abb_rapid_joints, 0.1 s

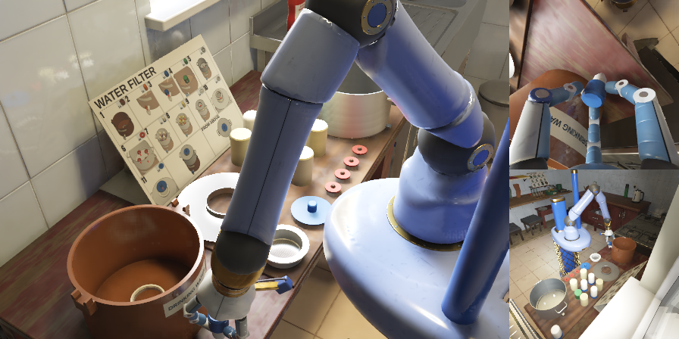R joints -67 36 6 123 -52 27 6, 251 350 86, 30 -4 -95, -37 91 -16, 39, tips 0 -28 146, 24 14 146, -24 14 147. Torso joints 584. Base. Camera -144 671 805, 54 -57 -62, -73 -68 -1
MoveAbsJ [-67.5,36.3,5.5,123.0,-52.0,26.8,6.5], vmax, fine, tool0;
g_MoveTo 39.3;
Set_thumb [0.0,-27.6,146.3];
Set_index [23.8,13.8,146.3];
Set_middle [-24.1,14.0,146.7];
Set_torso [584.3];
Set_base [0.0,0.0,0.0];

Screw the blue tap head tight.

MoveAbsJ [-67.6,35.3,4.7,125.4,-57.2,23.3,3.3], vmax, fine, tool0;
g_MoveTo 40.2;
Set_thumb [0.0,-27.9,146.3];
Set_index [24.3,13.8,146.3];
Set_middle [-24.7,14.1,146.7];
Set_base [0.0,0.1,0.0];
